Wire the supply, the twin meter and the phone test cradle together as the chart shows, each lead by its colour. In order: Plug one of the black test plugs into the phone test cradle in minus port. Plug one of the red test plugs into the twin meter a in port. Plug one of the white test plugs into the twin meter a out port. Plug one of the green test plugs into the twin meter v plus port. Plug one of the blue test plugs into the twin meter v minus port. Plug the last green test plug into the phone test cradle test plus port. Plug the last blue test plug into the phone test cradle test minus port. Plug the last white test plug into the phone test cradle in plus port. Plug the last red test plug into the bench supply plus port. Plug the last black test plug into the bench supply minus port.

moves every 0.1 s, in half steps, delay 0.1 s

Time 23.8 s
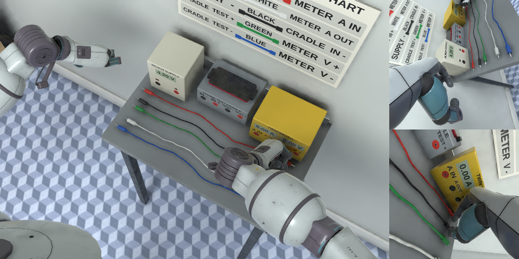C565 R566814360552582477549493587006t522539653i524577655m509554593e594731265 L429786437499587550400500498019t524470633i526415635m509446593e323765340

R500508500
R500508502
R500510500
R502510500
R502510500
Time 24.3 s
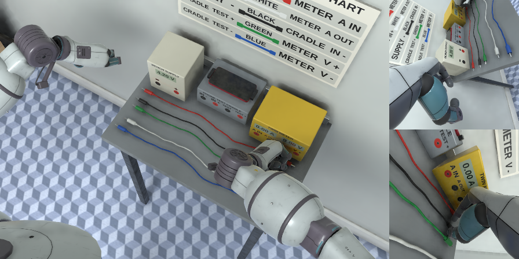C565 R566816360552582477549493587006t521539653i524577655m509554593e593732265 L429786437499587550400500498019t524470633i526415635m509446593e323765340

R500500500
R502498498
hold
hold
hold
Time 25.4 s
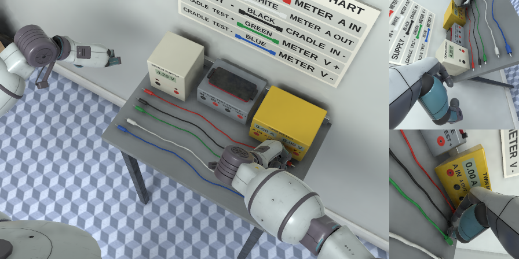C565 R566817360551582473549498587003t521542654i523576655m509554593e593732266 L429786437499587550400500498019t524470633i526415635m509446593e323765340

Rt500505500i501492500
Rt500505500
Rt500501500
Rt501509497i502489496m500500499
Rt502518493i503481492m500499496
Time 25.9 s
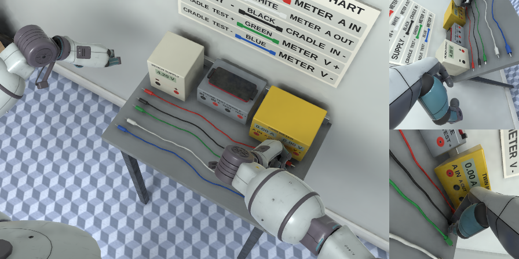C565 R566816360551582474549497587000t521546654i524572657m508554593e593732266 L429787437499587550400500498019t524470633i526415635m509446593e323765340

Rt503524490i505475489
Rt503518493i504480492m500500496
Rt503510497i500487495m500500496
Rt504503499i496495498m500500496
Rt504498501i498500500m500501497
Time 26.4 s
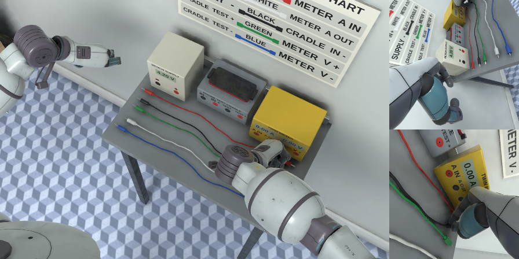C565 R566816360551582474549498587000t517554651i526564653m509554586e593732266 L429787437499587550400500498019t524470633i526415635m509446593e323765340

Rm500501500
R502504496498498500500t505499501
R502502496498492498500t505496501i500503500m500500503
R500498496497486494500t505489502i499509501m500500505
R498496496499480492500t504485502i498513501m500500507
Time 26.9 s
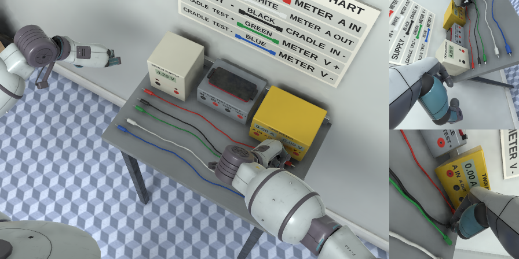C565 R566816359553581475546498589000t518552651i525567654m509555587e594731265 L429786437499587550400500498019t524470633i526415635m509446593e323765340

R496494496499476494500t502486502i498511501
R495494494499474494500t502490501e514480481
R497494494500472496500t501496500
R500496496498472498500t500499500
R500498496498474498500t500501500
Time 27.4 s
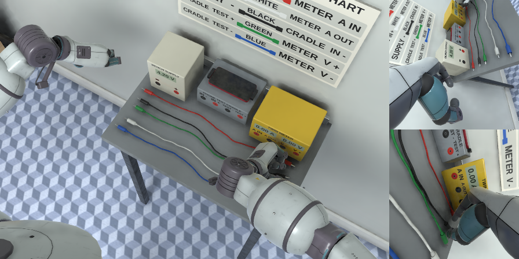C565 R565814359562578487524497597011t522535653i523579655m509555593e597727259 L429786437499587550400500498019t524470633i526415635m509446593e323765340

R500498496500478498500
R500500496500482498500t500501500
R500500498500488500500
hold
R500500500
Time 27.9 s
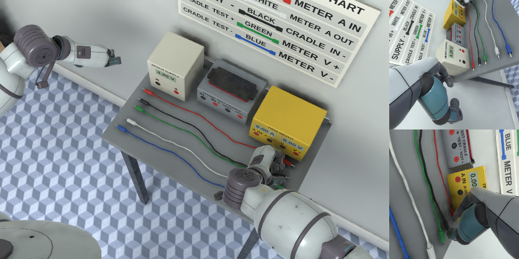C565 R565814359564577497508497600010t522536653i523579655m509555593e599725255 L429786437499587550400500498019t524470633i526415635m509446593e323765340

hold
R500500500500502500500t499502500i500498500
R502502502500508500500t500504499i501497499
R504504502500514500500t501511497i502489497m500500497e492504521
R504506502500518500500t500502500i500498500m500499500
R504504504500518500500t500506499i500494499m500500498
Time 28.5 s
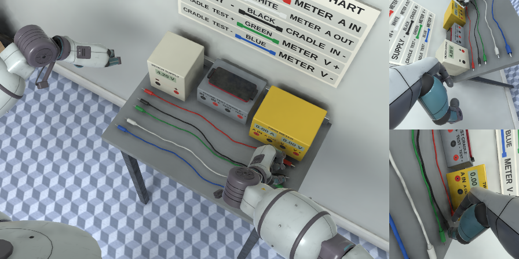C565 R566814359564577493515497599000t522543652i525572653m509555591e598725258 L429786437499587550400500498019t524470633i526415635m509446593e323765340

R502508502498512500500t501511497i502489497m500500496
R500504500500506498500t499496501i499505501m500500501
R500506498t499491502
R500506500
R500508500
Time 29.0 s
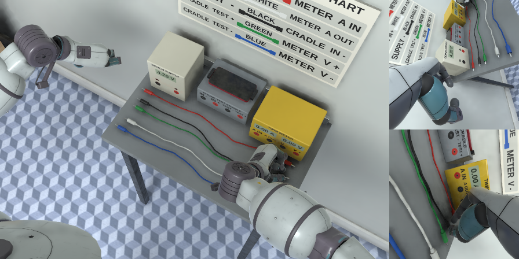C565 R566816359563576487523497597004t521541653i524576655m509554592e596728260 L429786437499587550400500498019t524470633i526415635m509446593e323765340

R500508500
R500508498
R500508500
R500500500
hold
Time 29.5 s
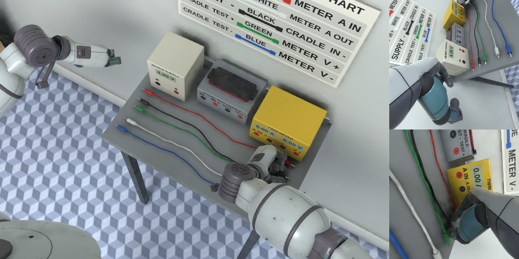C565 R566817359563576488523497597007t521539653i523577655m509554593e596728260 L429786437499587550400500498019t524470633i526415635m509446593e323765340

hold
hold
hold
hold
hold
hold
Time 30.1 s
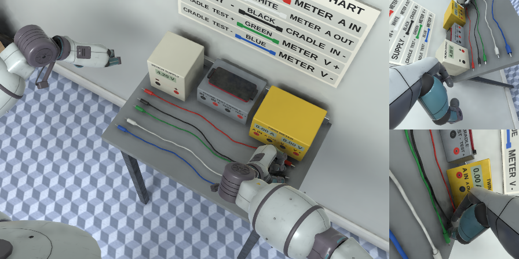C565 R566817359563576488523497597007t521539653i523577655m509554593e596728260 L429786437499587550400500498019t524470633i526415635m509446593e323765340

R500502500
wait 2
R500504500
hold
Rt500504500i500497500
R500502500t500505500i500496500
Ri501495500
Rt501504500i501494500
Rt500504500i501493500
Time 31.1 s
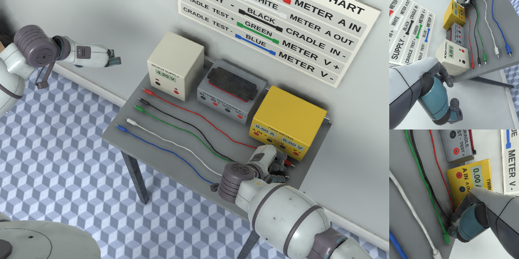C565 R566817359563576488522497597001t521543653i524575655m509554593e596728260 L429787437499587550400500498019t524470633i526415635m509446593e323765340

R502502498t500504500i501492499
Rt500504500i501491499
Rt500502499i501494498
Rt501506498i501492497m500500497
Rm500499496
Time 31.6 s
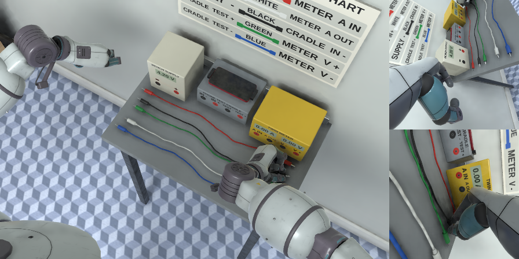C565 R566817359563576488522497597000t521545653i524571656m509554593e596728260 L429786437499587550400500498019t524470633i526415635m509446593e323765340

R500500500t501507498i501492498m500500496
R500498500m500500496
R500496500
R502492500t501505499i501495499m500500496
R500488498
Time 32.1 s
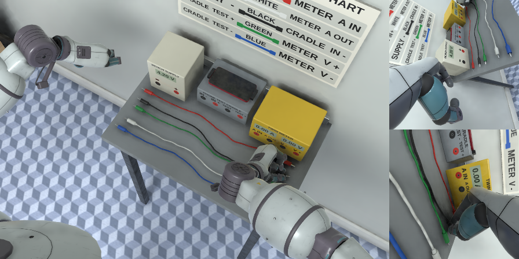C565 R566816359563576488522497597000t521548652i525567655m509554586e596728260 L429786437499587550400500498019t524470633i526415635m509446593e323765340

R500484498i500498499
R500482500t500501500i500497499
R500482500m500500501
R500502500t500502499i500496499m500501500
Ri501496499
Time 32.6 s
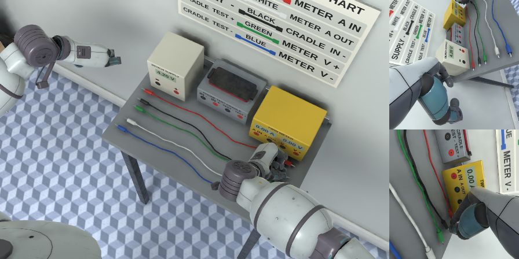C565 R566812358563576488522497597000t521549653i525565655m509554584e597727259 L429786437499587550400500498019t524470633i526415635m509446593e323765340

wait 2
Ri500497499
hold
R500502500t501501500i500500499m500500501
R500504502t500495500i499506500m500499505
R498506502498500502500t500491501i498511501m500499508
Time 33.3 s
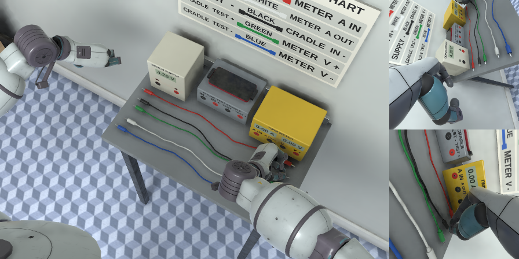C565 R567813358563576487523497597000t521548652i525565654m509555584e597727259 L429786437499587550400500498019t524470633i526415635m509446593e323765340

R498508500t500491501i499511501m500500507
R500508500i499507500
R502508500
R502508500
R500508500
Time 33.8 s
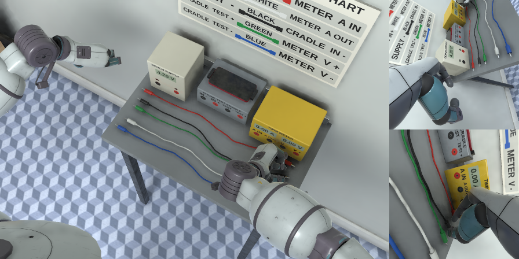C565 R566815359563577487523498597006t521539653i523577655m509555593e596728259 L429786437499587550400500498019t524470633i526415635m509446593e323765340

R500508500
R500506500
hold
hold
Rt500504500i500498500
Rt500506500i501496500
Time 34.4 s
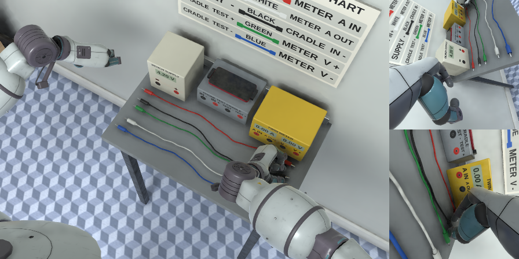C565 R566817359563577487523498597007t521539653i523577655m509555593e596729259 L429786437499587550400500498019t524470633i526415635m509446593e323765340

Rt500506500i501495500
Rt500505500i501495500
Rt500505500i501495500
Rt500505500i501494500
Rt500502499i500497499
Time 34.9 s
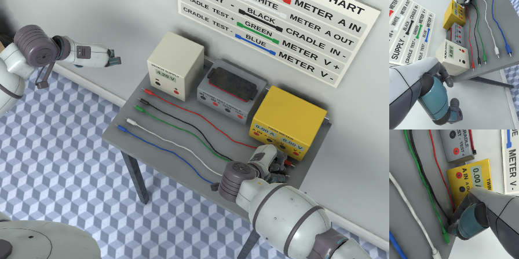C565 R566817359563577487522498597000t521546654i524573656m509555593e596729259 L429786437499587550400500498019t524470633i526415635m509446593e323765340

Rt501504498i501495498m500500497
Ri501495498m500499496
Rt500506499i501493499m500500496
Ri501493498m500500496
hold
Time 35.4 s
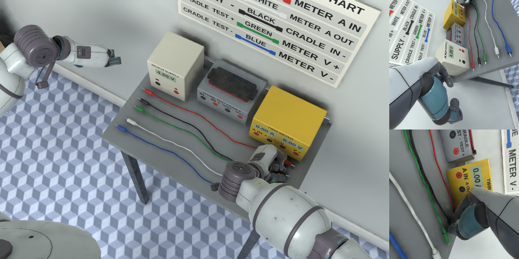C565 R566817359563577487522498597000t521547653i524572656m509554588e596729259 L429786437499587550400500498019t524470633i526415635m509446593e323765340

Rt501505498m500500497
R504504500500498500500
R508504497500494500500
R513504493498492500500
R517504492498490500500
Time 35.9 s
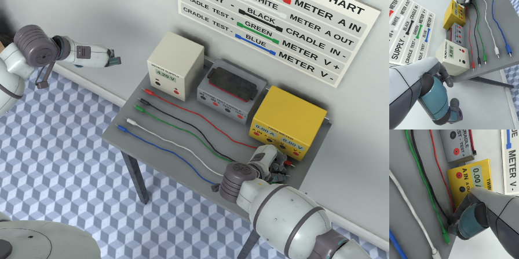C565 R567817359563577489520498598000t521547653i524572655m509555585e597728257 L429786437499587550400500498019t524470633i526415635m509446593e323765340

R517504492500488500500e512484479
R517504492500486500500
R517504492500484500500
R517504492500484500500
R517504492498484500500
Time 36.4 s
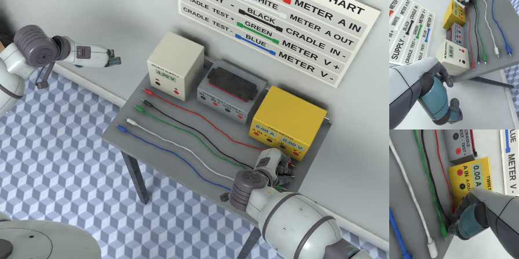C565 R571817357565576497508498600000t521547653i524571655m509555585e600724251 L429786437499587550400500498019t524470633i526415635m509446593e323765340

R515504492498484500500
R513504493500484500500
R510504495500486502500
R510506495500488502500
R508506495500490502500
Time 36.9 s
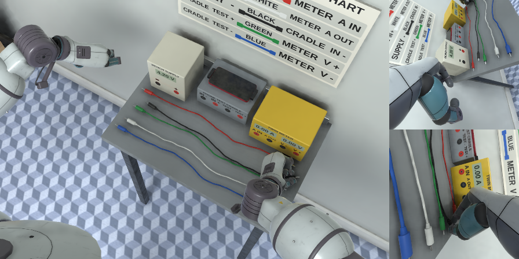C565 R574817356565576505494498600000t521547653i524571655m509555585e602722244 L429786437499587550400500498019t524470633i526415635m509446593e323765340

R506506497500492500500
hold
R504506500498498500500
hold
hold
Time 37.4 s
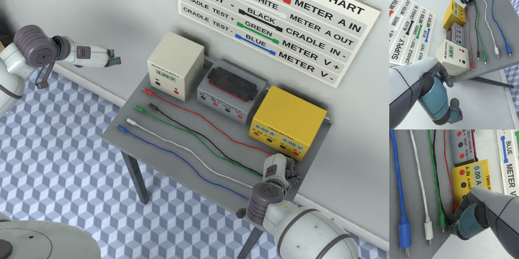C565 R575817356564576508489498599000t521547653i524571655m509555585e603721242 L429786437499587550400500498019t524470633i526415635m509446593e323765340

R502506498
R500500500500500500500
hold
hold
Rt502506499i501495499
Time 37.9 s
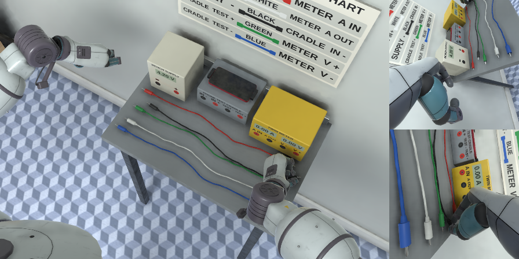C565 R575817356564576508489498599000t521547653i524571655m509555585e603721242 L429786437499587550400500498019t524470633i526415635m509446593e323765340

R500502500t501503499i500497499
Rt500501500i500499500
Rt500499500i500501500
hold
Rt500499500i500501500
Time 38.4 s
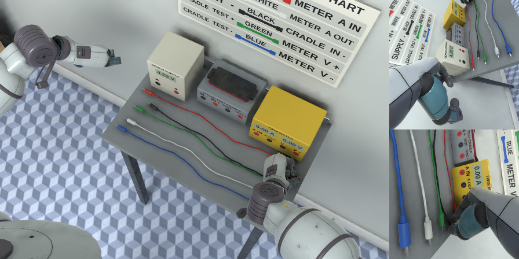C565 R575817356564576508489498599000t521546653i524573655m509555585e603721242 L429786437499587550400500498019t524470633i526415635m509446593e323765340

Rt500499500i500501500
Rt500495500i499505500
Rt501491499i499508499m500500503
Rt501493499i499508499m500499504
Rt500497500i499506500m500499505
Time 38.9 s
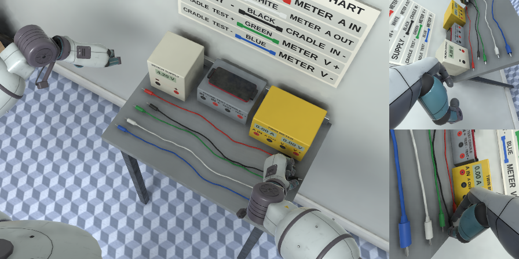C565 R575817356564576508489498599008t521538653i523579654m509554587e603721242 L429786437499587550400500498019t524470633i526415635m509446593e323765340

Ri500500501m500499504
Ri500497501m500500503
Rm500501502
Rm500501502
Ri500498499
R500498500
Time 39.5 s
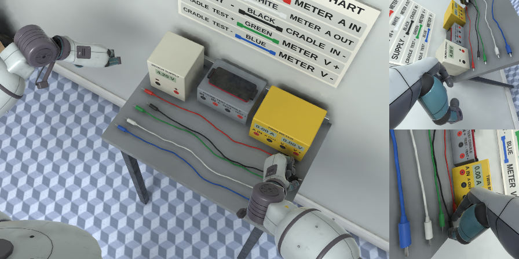C565 R575817356564576508489498599008t521538653i523578655m509554593e603721242 L429786437499587550400500498019t524470633i526415635m509446593e323765340

R500494498
R500488496500500502500i500501500
R498484496
R495482494500502500500
R495486490500506500500
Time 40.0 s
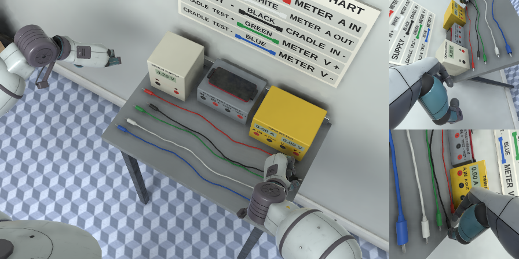C565 R574813355564577508490498599008t521538653i524578655m509554593e603720241 L429786437499587550400500498019t524470633i526415635m509446593e323765340

R495490488500508500500
R495494486500506500500
R495496488500504500500
hold
hold
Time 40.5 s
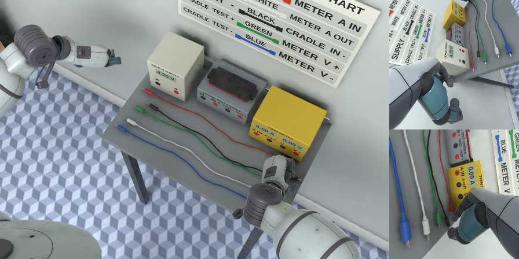C565 R573812352564577505494498600008t521538653i524578655m509554593e603720240 L429786437499587550400500498019t524470633i526415635m509446593e323765340

hold
Rt500499500i499502501
Rt500491502i499512503
Rt500474503i498529502
Rt501461501i499540499
Rt501461497i500535496
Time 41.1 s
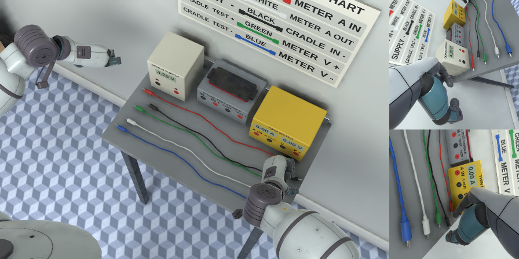C565 R573812352564577505494498600049t521512657i521608657m509554593e603720240 L429786437499587550400500498019t524470633i526415635m509446593e323765340

Rt500474495i500521495
hold
hold
hold
hold
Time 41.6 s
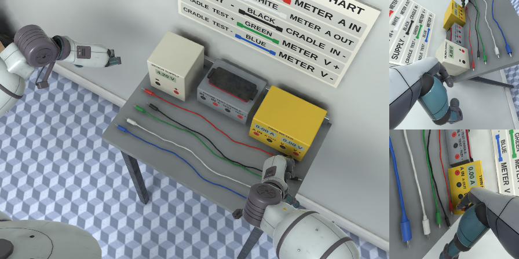C565 R573812352564577505494498600083t521486652i522625654m509554593e603720240 L429786437499587550400500498019t524470633i526415635m509446593e323765340

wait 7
R500500498500504500500t501509502i500496501
R502502498498506500500t501512502i500493501
R504502500t500514501i500491500
R504500500498504500500t500512500i500495498
R504500500498506500500t500511500i500497498
